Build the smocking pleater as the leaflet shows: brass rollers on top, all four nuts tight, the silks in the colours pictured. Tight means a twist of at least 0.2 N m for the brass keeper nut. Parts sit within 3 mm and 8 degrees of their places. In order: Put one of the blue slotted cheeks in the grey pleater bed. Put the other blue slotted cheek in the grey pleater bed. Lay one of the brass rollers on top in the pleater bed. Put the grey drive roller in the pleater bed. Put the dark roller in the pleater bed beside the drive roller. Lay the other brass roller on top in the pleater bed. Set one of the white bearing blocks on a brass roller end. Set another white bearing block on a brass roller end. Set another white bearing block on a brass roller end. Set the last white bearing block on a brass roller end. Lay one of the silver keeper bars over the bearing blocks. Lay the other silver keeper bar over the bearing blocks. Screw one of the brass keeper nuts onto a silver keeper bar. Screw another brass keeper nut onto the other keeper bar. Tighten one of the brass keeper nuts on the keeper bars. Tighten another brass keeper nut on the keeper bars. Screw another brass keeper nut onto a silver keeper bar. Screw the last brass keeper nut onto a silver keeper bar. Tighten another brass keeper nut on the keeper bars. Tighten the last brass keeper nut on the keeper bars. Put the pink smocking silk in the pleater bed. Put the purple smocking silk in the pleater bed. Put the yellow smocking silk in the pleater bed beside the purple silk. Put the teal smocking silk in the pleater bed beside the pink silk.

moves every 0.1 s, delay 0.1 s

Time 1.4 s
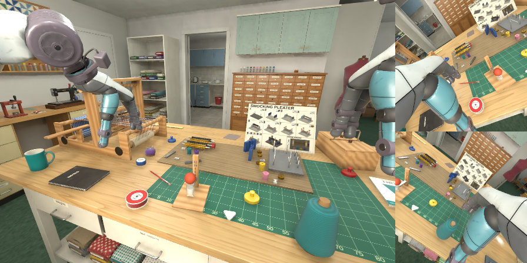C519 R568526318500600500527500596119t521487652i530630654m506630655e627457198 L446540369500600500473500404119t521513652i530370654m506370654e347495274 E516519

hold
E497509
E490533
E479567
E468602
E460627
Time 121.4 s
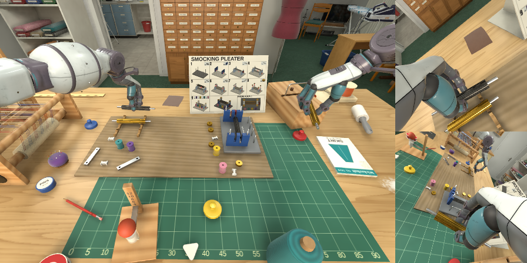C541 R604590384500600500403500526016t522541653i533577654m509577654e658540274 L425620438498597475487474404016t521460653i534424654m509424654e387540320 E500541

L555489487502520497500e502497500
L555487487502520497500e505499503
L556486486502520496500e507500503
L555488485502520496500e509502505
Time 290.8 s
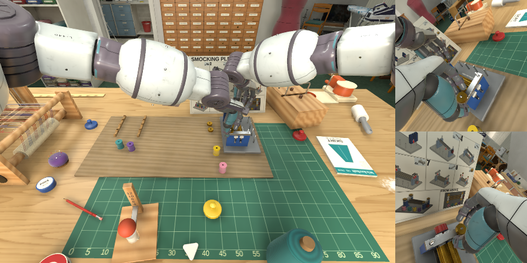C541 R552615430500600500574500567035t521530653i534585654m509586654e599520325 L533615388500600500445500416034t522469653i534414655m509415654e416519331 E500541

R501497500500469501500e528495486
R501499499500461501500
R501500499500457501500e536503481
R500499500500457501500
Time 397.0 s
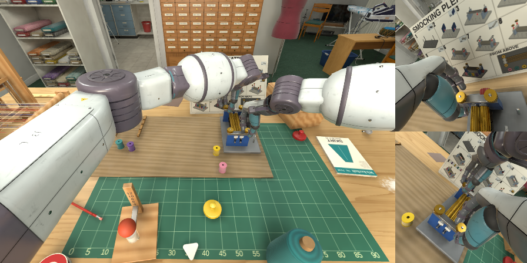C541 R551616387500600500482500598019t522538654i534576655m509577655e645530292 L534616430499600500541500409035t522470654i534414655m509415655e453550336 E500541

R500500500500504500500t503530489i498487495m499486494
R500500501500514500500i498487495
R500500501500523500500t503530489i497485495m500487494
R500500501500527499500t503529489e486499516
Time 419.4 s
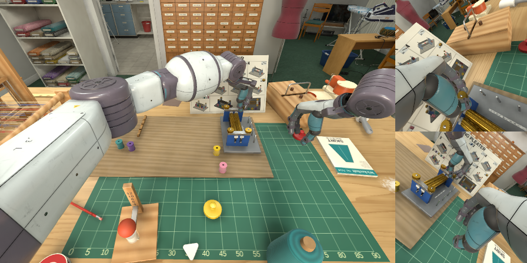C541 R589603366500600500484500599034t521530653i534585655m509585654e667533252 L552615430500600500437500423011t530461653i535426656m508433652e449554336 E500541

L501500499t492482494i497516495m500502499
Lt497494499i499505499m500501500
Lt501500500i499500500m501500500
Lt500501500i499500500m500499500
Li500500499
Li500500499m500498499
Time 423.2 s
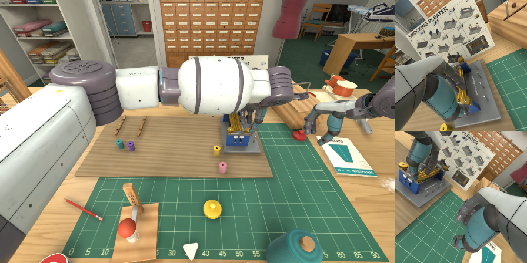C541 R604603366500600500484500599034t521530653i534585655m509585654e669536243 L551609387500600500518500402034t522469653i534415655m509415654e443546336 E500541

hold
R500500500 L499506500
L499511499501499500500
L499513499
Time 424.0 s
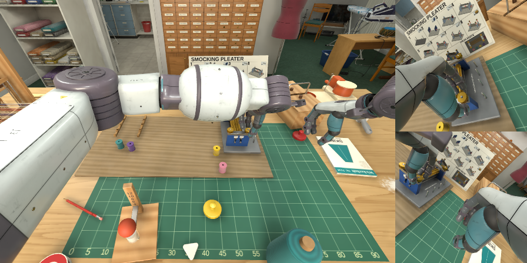C541 R604603365500600500484500599034t521530653i534585655m509585654e669536243 L551615387500600501518501402034t522469653i534415655m509415654e443549336 E500541

L500502500
hold
Lt500499500i500503500m500502500
Lt500496500i500506500m500505500
Li500506500
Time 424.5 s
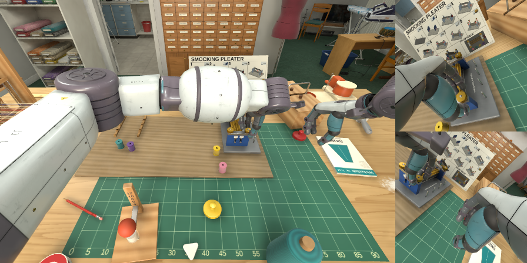C541 R604603365500600500484500599034t521530653i534585655m509585654e669536243 L551616387500600501518501402034t522469653i534415655m509415654e443550336 E500541

Lt500496500i500506500m500505500
Lt500497500i500506500m500505500
Lt500497500i500506500m500505500
Lt500497500i500501499m500505500
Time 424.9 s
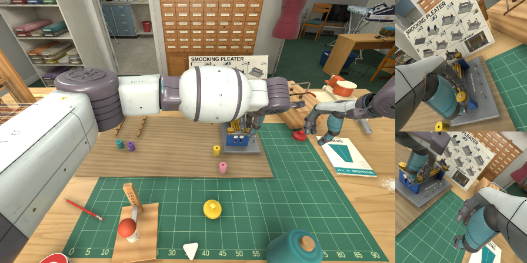C541 R604603365500600500484500599034t521530653i534585655m509585654e669536243 L551616387500600501518501402022t522465653i534422655m509421654e443550336 E500541

Lt500501500m500505500
L500500500500502500500m500505500
L500500500500510500500t500490498i499508499m500504498e491495500
L500500499500519500500t502478494i498513497m499508495
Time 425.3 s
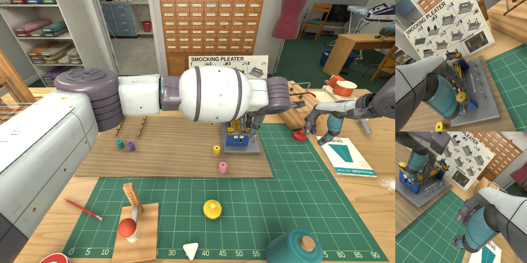C541 R604603365500600500484500599034t521530653i534585655m509585654e669536243 L551615387500600501518501402020t522465653i534423654m509426655e443549336 E500541

L500500499500524500500t503470490i497517495m499512493
L500500499499525500500t502472490
L500500500499525499500i497517494m500512495e477497498
L500500500500525499500
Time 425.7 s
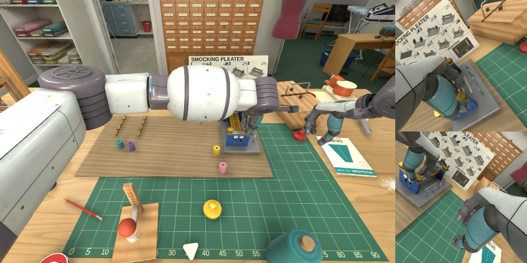C541 R604603366500600500484500599034t521530653i534585655m509585654e670536243 L551616387499600501488501401014t524461653i534425655m508428653e435548336 E500541

L500500500500525499500t498474491m500510496
L501500500499525499500
L501500499499525500500t493474490i497519493m500507496e485498498
L501500499500524500500
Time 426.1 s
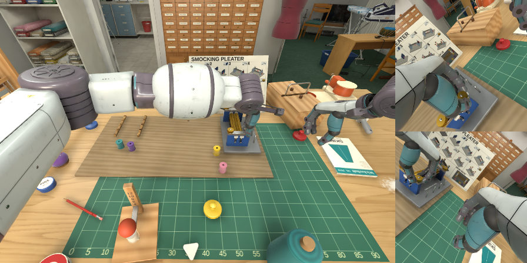C541 R604603365500600500484500599034t521530653i534585655m509585654e670536243 L551616387499600501456500410012t530460653i534424655m508432653e427548335 E500541

L502499499500517499500t488475491m500505498
hold
L502499498t485475491m500503499
L502499498500501500500
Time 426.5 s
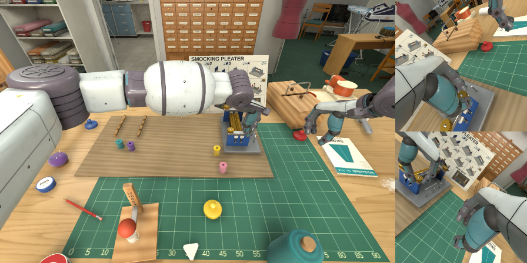C541 R604603365500600500484500599034t521530653i534585655m509585654e670536242 L551615387500600501437500422011t533460652i534423655m508434652e424547334 E500541

Lt483475490m501502498
Lt494488496i499511497m501501499
Lt501500500i500501500m500501500
Lt500501500i500499500m499500500
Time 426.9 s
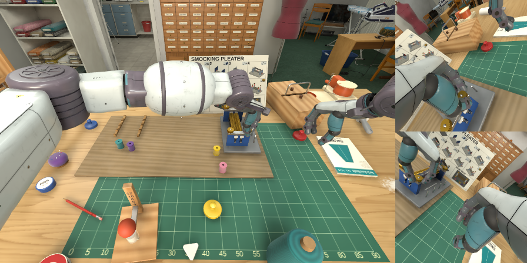C541 R604603365500600500484500599034t521530653i534585655m509585654e670536242 L550615387500600501438500422011t533460653i534423656m508433652e424547334 E500541

Lm500499500
Lt498501500i500500499m500498500
Li500499500m501498500
Lt498505500i499495499m500493500
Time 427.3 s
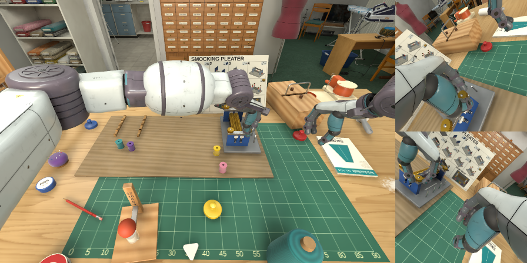C541 R604603365500600500484500599034t521530653i534585655m509585654e670536242 L550615387500600501437500423015t534462653i534420656m507433652e424547334 E500541

Lt492510500i499492499m501485501
Lt489511500i499494499m502481501
Lt491505501i500498500m503481502
Lt495500500m501494501
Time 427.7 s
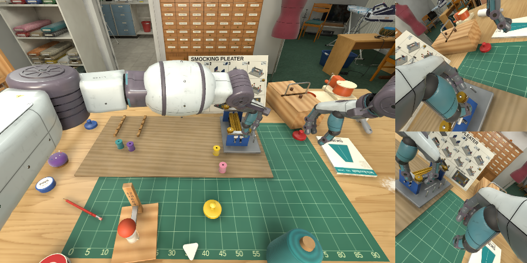C541 R604603365500600500484500599034t521530653i534585655m509585654e670536243 L551615387500600501436501423033t527470653i533414655m508419653e424547334 E500541

Lt498497500m500501501
R495501500 L499495501i500501500
R487504499500499500500 L500486500
R475507497500498500500e496494514 L493477499m500501500
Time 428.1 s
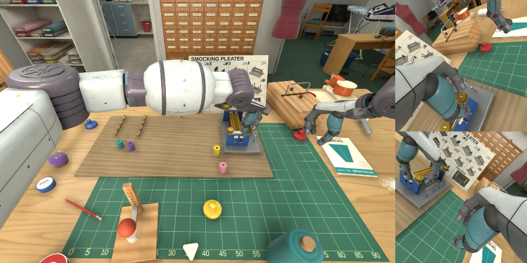C541 R603603365500600500484500599034t521530653i534585655m509585654e670536243 L551614387500600500436500423035t522470653i533415655m509414654e424547334 E500541

R464510496500498500500 L481474499
R455511495500497500500 L464480500e469485493
R448514493500497500500 L451494500e458493489
R445513494500497500500 L442503500e450499484
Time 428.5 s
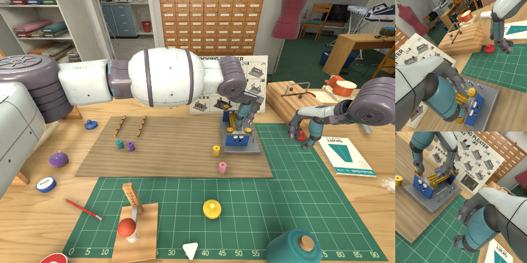C541 R588608364500600500481500598034t521530653i534585655m509585654e667534250 L541606387500600501437501423034t522469653i533415655m509414654e416542333 E500541

R444513495500497500500 L440505500e448502481
R445514494500496500500 L441507498e450502479
R446515494500497500500 L442509497e452503477
R446512494500497500500 L442506498e454502475
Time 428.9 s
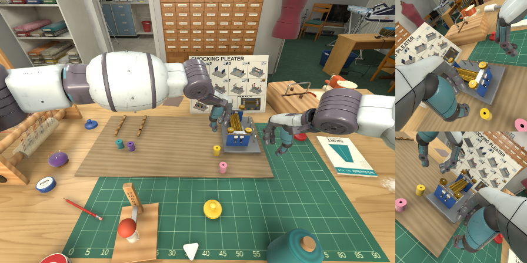C541 R566613361501600500476500597034t521530653i534585655m509585654e662533264 L518608386500600501437501423034t522469653i533415655m509415654e396542325 E500541

R446513494500497500500 L442506498e455502473
R446514493500496500500 L441508498e457502472
R446514494500496501500e472503542 L441506498e459500470
R449514494500497501500e471504541 L440506499e461501468
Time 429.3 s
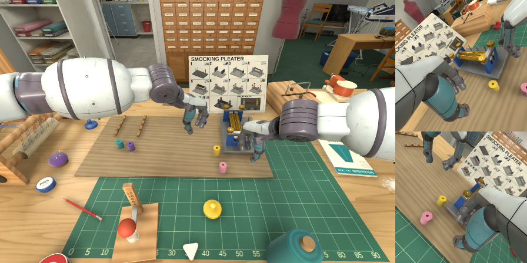C541 R544618359501600500472500596034t521530653i534585655m509585654e653533281 L494610385500600501436501423034t522469653i533415655m509415654e377542314 E500541

R453512495500497500500e471505537 L441506499e463501467
R462510496e475506530 L441507499e465501467
R472507498500498500500e481505522 L441507499e468501467
R483505498e489503512 L442507499e470501467
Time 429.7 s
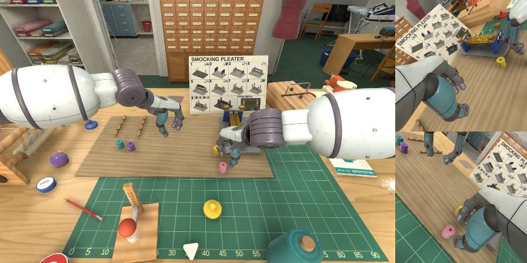C541 R526623357501600500469500595034t521530653i534585655m509585654e642535297 L470613385500600501436501423034t522469653i533415655m509415654e362543301 E500541

L443507498500501501500e472501467
L443506498e474501466
L441507498e476502467
L444505500e480500470
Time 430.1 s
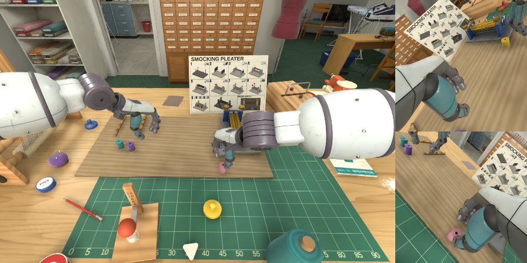C541 R523624357500600500468501595034t521530653i534585655m509585654e638536300 L447616384499600501436500423034t522469653i533415655m509415654e350544288 E500541

L449511499499500500500e484502475
L462513500
L478517500
R500500500 L492515500
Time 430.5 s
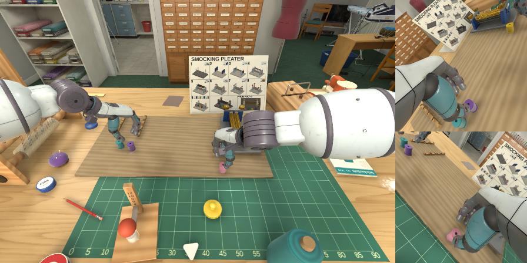C541 R523624357500600500468500595034t521530653i534585655m509585654e639536300 L429620384500600501436501423034t522469653i533415655m509415654e343544277 E500541

hold
hold
R500500500 L501500500
hold
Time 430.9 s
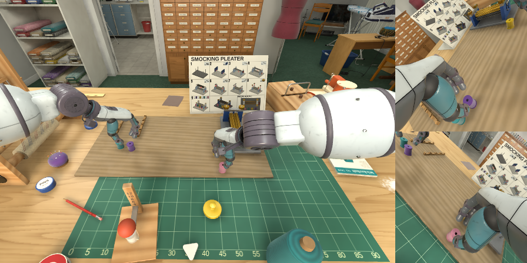C541 R523624357500600500468500595034t521530653i534585655m509585654e638536300 L427623384500600501436500423034t522469653i533415655m509415654e343546276 E500541

R500501500
R502506499500499500500
R504512499501498500500
R503515499
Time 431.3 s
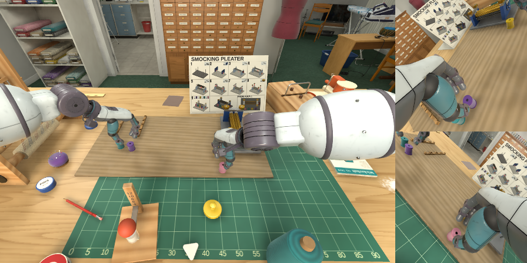C541 R524625356500600500467500594034t521530653i534585655m509585654e639536300 L427623384500600501436500423034t522469653i533415655m509415654e343546276 E500541

R501515499e501506500
R500514499
R500513500
hold
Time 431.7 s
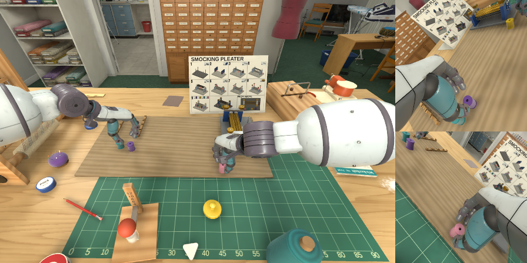C541 R524631356500600500466500594034t521530653i534585655m509585654e639539300 L427623384500600501436500423034t522469653i533415655m509415654e343546276 E500541

R500503500
hold
Rt500504500i500496500m500497500
Rt500508500i500492500m500493500
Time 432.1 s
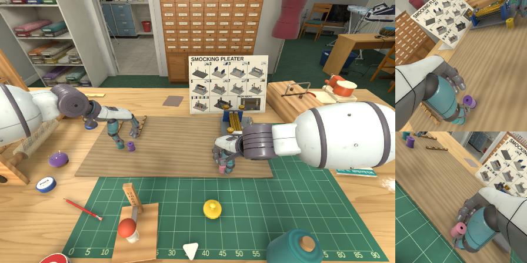C541 R524633356500600501466500594034t521530653i534585655m509585654e639541300 L427623384500600501436500423034t522469653i533415655m509415654e343546276 E500541

Rt500510500i500494500m500491500
Rt500505500i500494500m500495500
Rt500501500i500498500m499500500
Rt501506498i499496499m499498499
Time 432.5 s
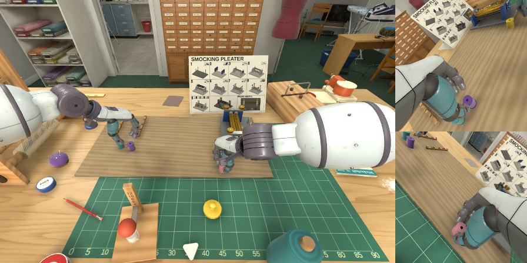C541 R524633356500600501466500594022t521536654i534578655m509579655e639541300 L427623384500600501436500423034t522469653i533415655m509415654e343546276 E500541

Rt501512496i499495498m499495498
Rt501510497m500496498
Rt501510497i499494498m500495498
hold
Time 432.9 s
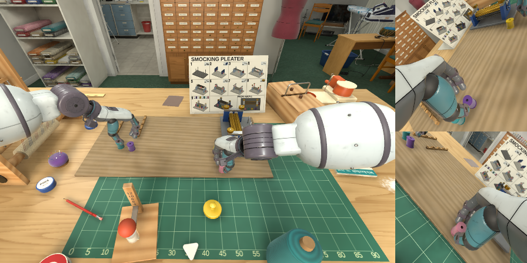C541 R524633356500600501466500594020t521538653i534578655m509579654e639541300 L427623384500600501436500423034t522469653i533415655m509415654e343546276 E500541

hold
R500490500t501510498
R499479500
R499465500i499494498m500495498e504479496
